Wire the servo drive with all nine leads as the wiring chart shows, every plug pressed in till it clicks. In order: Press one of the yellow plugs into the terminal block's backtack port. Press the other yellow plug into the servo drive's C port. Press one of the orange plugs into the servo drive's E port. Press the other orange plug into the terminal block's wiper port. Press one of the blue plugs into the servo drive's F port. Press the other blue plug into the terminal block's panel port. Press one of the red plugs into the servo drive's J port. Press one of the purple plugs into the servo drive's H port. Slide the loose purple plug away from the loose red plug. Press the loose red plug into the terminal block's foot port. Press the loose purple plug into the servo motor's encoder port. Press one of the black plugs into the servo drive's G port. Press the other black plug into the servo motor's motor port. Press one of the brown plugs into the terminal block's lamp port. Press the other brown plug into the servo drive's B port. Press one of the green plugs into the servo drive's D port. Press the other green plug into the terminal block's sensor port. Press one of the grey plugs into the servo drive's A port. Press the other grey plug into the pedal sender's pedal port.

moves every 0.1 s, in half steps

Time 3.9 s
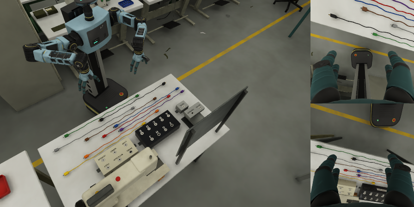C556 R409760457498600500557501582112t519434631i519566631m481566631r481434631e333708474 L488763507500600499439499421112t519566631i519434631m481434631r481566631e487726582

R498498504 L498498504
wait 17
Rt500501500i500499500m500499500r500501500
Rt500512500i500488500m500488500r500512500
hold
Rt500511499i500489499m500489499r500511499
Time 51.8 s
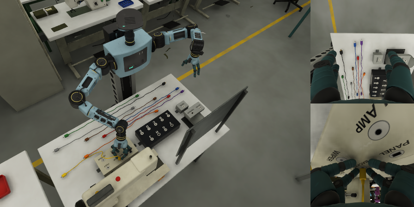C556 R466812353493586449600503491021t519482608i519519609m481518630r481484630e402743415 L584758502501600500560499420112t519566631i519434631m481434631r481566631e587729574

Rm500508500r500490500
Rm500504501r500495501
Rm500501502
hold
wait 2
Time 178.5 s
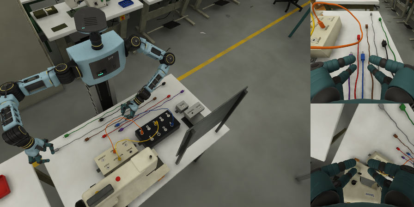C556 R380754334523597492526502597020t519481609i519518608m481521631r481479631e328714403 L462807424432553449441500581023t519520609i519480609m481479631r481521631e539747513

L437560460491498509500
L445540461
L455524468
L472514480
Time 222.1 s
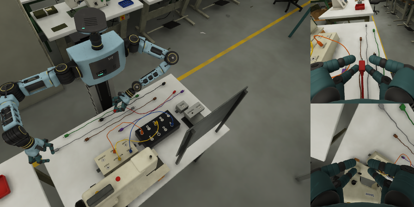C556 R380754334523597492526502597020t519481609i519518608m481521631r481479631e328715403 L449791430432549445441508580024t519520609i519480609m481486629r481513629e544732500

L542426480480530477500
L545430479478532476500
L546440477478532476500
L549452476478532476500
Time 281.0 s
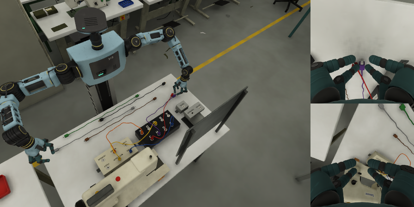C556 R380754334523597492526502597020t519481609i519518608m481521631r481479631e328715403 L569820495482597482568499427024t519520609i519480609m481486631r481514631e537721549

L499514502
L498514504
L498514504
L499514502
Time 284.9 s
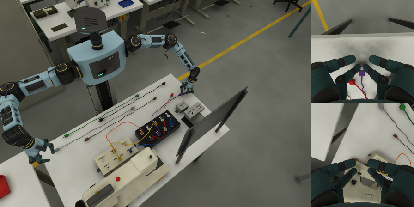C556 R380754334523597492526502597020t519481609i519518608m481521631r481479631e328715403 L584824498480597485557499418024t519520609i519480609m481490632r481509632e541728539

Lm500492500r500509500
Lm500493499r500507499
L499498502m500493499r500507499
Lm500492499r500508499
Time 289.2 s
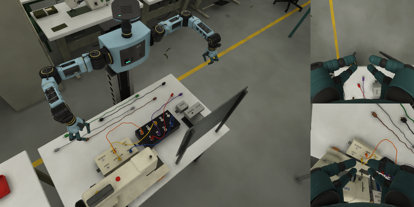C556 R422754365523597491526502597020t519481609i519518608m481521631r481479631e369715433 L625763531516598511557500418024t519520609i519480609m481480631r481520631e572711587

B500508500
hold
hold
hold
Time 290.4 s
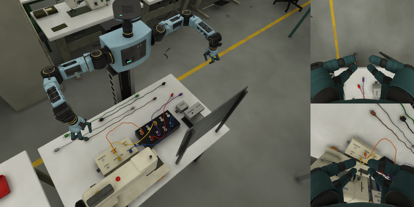C556 R422754366523597492526502597020t519481609i519518608m481521631r481479631e370715435 L626762532517598511557500418024t519520609i519480609m481480631r481520631e574711588

R499504502 L499504502
R499516502e500518500 L499516502e500518500
R499536502e500536500 L499534502e500536500
R499552502e500550500 L499554502e500550500
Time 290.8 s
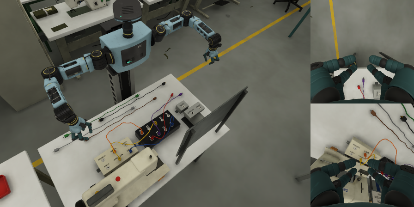C556 R422757366523597492526502597020t519481609i519518608m481521631r481479631e370717435 L626765532517598511557500418024t519520609i519480609m481480631r481520631e574713588

R499562502e499554502 L499562502e500554500
R499560502e499554502 L499562502e500554500
R499558502e500554500 L499558502e500554500
R497554501e500554500 L499554502e500554500
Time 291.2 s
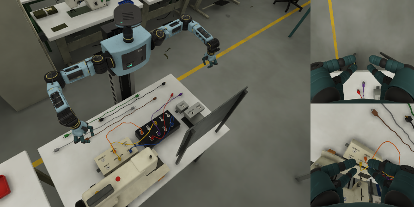C556 R422767366523597492526502597020t519481609i519518608m481521631r481479631e370726435 L626775532517598511557500418024t519520609i519480609m481480631r481520631e574722588

R497550501e501554498 L499550502e500554500
R499538502e501552498 L499538502e500554500
R499520502
hold
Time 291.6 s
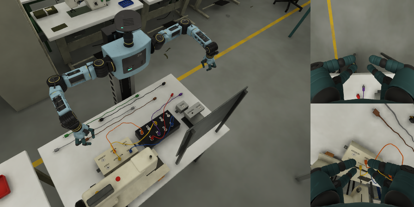C556 R422774366523597492526502597020t519481609i519518608m481521631r481479631e370734435 L626782532517598511557500418024t519520609i519480609m481480631r481520631e574731588

hold
hold
R512496512504504502500
R527492523507508503500
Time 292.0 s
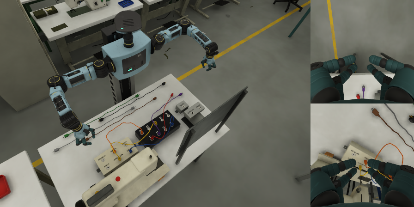C556 R423774366523597492526502596020t519481609i519518608m481521631r481479631e370735434 L626782532517598511557500418024t519520609i519480609m481480631r481520631e574731588

R548486538511512505500
R567484551516516508500 L499500502
R580482564521522508500
R590484571524526509500
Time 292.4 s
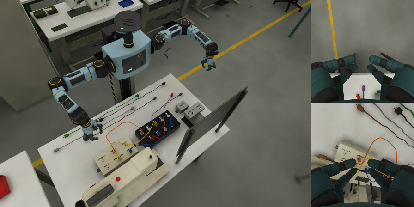C556 R434771375518598499537494593020t519481609i519518608m481521631r481479631e372734431 L626782532517598511557500418024t519520609i519480609m481480631r481520631e574731588

R594484573524526509500
R593484575526526510500
R593484575526526510500
R593486575526528510500
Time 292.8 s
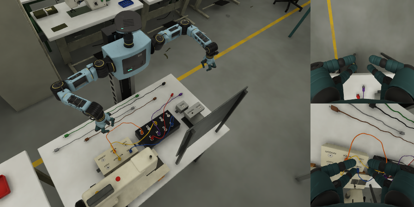C556 R448769385514599509549486586020t519481609i519518608m481521631r481479631e379733424 L626782532517598511557500418024t519520609i519480609m481480631r481520631e574731588

R595486575527528508500
R593486575527528508500e561492454
R593488575527528508500
R591494574528528511500
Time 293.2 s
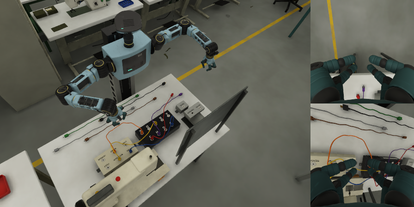C556 R466767399510597523565476572020t519481609i519518608m481521631r481479631e388732416 L626782532517598511557500418024t519520609i519480609m481480631r481520631e574731588

R591498575528528511500
R591500575528528511500e570492464
R592502576529528509500
R592504576529530509500
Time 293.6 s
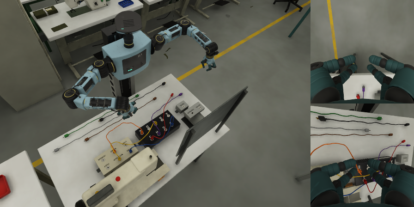C556 R481767412508593536577471556020t519481609i519518608m481521631r481479631e400731409 L626782532517598511557500418024t519520609i519480609m481480631r481520631e574732588

R592506576529530509500
R591510575527530508500
R590510577527530508500
R590512577527530508500
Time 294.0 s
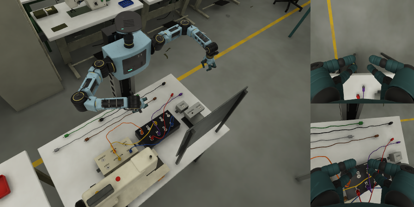C556 R497768424510587548587469538020t519481609i519518608m481521631r481479631e412732405 L626782532517598511557500418024t519520609i519480609m481480631r481520631e574732589

R591514580529530509500e572508487
R591516580529530509500
R587518578529530509500
R584520575527530508500
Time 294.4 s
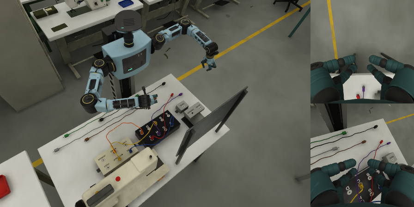C556 R510770436513580558593471521020t519481609i519518608m481521631r481479631e425733403 L626782532517598511557500418024t519520609i519480609m481480631r481520631e574730589

R580520575527530508500
R578520574527530508500e558520503
R576524573527530508500
R576528573525528507500
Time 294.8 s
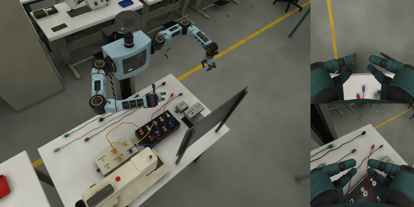C556 R524774448518572567597475501020t519481609i519518608m481521631r481479631e436737403 L626782532517598511557500418024t519520609i519480609m481480631r481520631e573731589

R574534574523526507500
R573540576523526507500e559530515
R569548579523526508500
R568556581523526508500
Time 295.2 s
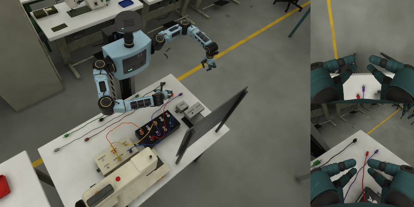C556 R538781462525563574597482482020t519481609i519518608m481521631r481479631e446742406 L626782532517598511557500418024t519520609i519480609m481480631r481520631e573731589

R567564580521526508500
R563572578522526506500
R559578576522526506500
R555582572522526506500e547556537
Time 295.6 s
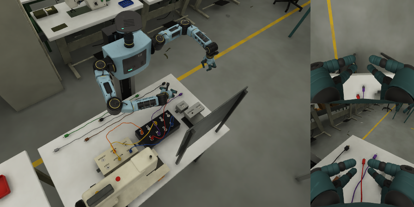C556 R549793475532555577594491468020t519481609i519518608m481521631r481479631e455751411 L626782532517598511557500418024t519520609i519480609m481480631r481520631e574731589

R549582569519524507500
R543582564515520505500
R534582555510514502500
R526582548
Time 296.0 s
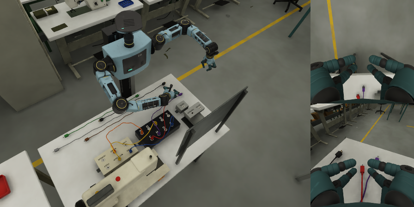C556 R556805485537550578591497459020t519481609i519518608m481521631r481479631e462760417 L626782532517598511557500418024t519520609i519480609m481480631r481520631e574731589

R519570535
R514556526
R506534516
hold
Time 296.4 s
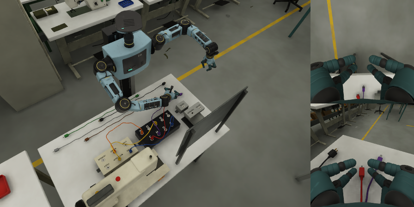C556 R559815490538549578590497458020t519481609i519518608m481521631r481479631e465766423 L626782532517598511557500418024t519520609i519480609m481480631r481520631e574731589

R499506502
R497502501500502500500
hold
hold
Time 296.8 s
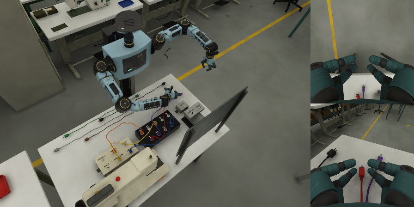C556 R559815490539549578590497457020t519481609i519518608m481521631r481479631e466767423 L626782532517598511557500418024t519520609i519480609m481480631r481520631e574731589

hold
hold
hold
R496498498
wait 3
R496500500
R496504500
R495508502
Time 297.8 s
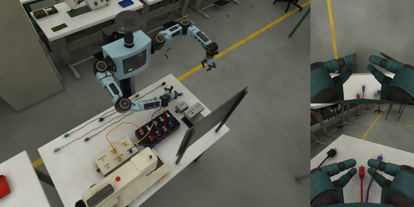C556 R559816490539549578590497457020t519481609i519518608m481521631r481479631e465767423 L626782532517598511557500418024t519520609i519480609m481480631r481520631e574731589

R496510503
R496510503
R496510503
R496510500
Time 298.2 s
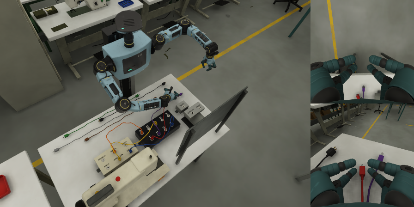C556 R558818490539549578590497457020t519481609i519518608m481521631r481479631e465768424 L626782532517598511557500418024t519520609i519480609m481480631r481520631e574731589

R496512500
R496512500
R497512501
R497512501
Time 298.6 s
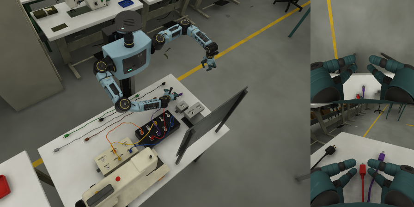C556 R558820490539549578590497457020t519481609i519518608m481521631r481479631e465769425 L626782532517598511557500418024t519520609i519480609m481480631r481520631e574731589

R497512501
R497510501
R498506499
hold
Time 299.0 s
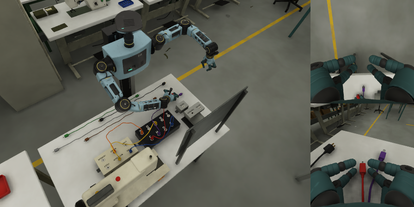C556 R558822490539549578590497457020t519481609i519518608m481521631r481479631e465770425 L626782532517598511557500418024t519520609i519480609m481480631r481520631e574731589

hold
R497500501
Rm500501500
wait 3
Rm500502500
hold
hold
R498498499
hold
R499498502
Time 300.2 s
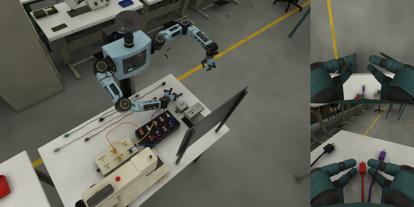C556 R558822490539549578590497457020t519481609i519518608m481522631r481479631e465770426 L626782532517598511557500418024t519520609i519480609m481480631r481520631e574731589

R501496503m500499500
R500496504
R497498501
hold
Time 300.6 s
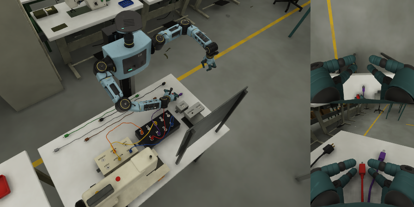C556 R559821491539549578590497457020t519481609i519518608m481521631r481479631e465770426 L626782532517598511557500418024t519520609i519480609m481480631r481520631e574731589

hold
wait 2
Rm500498500r500501500
Rm500488498r500513498
Rm500484494r500516494
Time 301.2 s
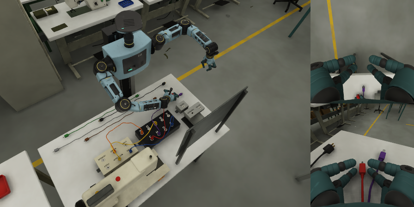C556 R558822491539549578590497457020t519481609i519518608m481520631r481480631e465770426 L626782532517598511557500418024t519520609i519480609m481480631r481520631e574731589

Rm500484494r500516494
Rm500484493r500516493
hold
hold
Rr500515493
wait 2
R496484498
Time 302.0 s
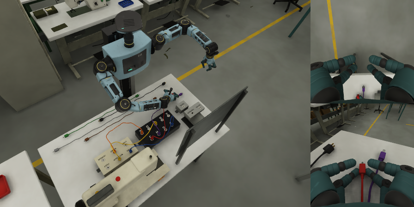C556 R558822491539549578590497457020t519481609i519518608m481514629r481487629e465770426 L626782532517598511557500418024t519520609i519480609m481480631r481520631e574731589

R495464496
R493436490496498498500
R489414486495496497500
R487396476488490497500e499426460
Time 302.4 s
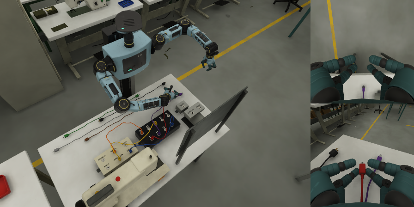C556 R558811489539550577590495458020t519481609i519518608m481514629r481487629e464765422 L626782532517598511557500418024t519520609i519480609m481480631r481520631e574731589

R484386468482486496500
R483384457478482494500
R483384446477482493500
R485386438475480493500
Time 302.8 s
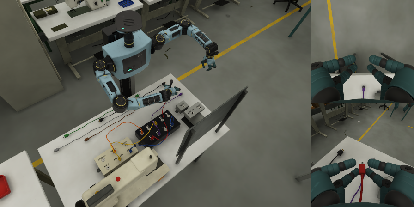C556 R555793481534558574593488467020t519481609i519518608m481513629r481487629e463751415 L626782532517598511557500418024t519520609i519480609m481480631r481520631e574731589

R487386432474480494500e495418482
R488386435472478494500 Le501502498
R491384438468476492500
R493386439467474491500e507418503
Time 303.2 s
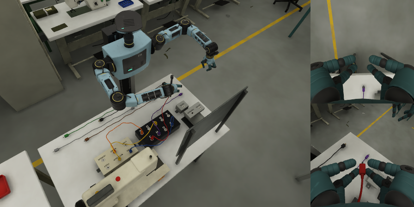C556 R554774470528569567596479481020t519481609i519518608m481513629r481487629e462739412 L626782532517598511557500418024t519520609i519480609m481480631r481520631e573731589

R493386439465474490500
R495388436464474492500
R494390433462474491500
R495396431462474491500
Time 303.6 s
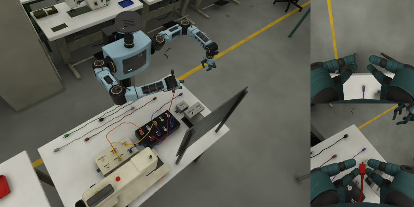C556 R553756459523580555596472500020t519481609i519518608m481513629r481487629e464726414 L626782532517598511557500418024t519520609i519480609m481480631r481520631e573732589

R493402430462474491500e512430526
R489412429464474492500
R484418431465474490500
R480426429465474490500
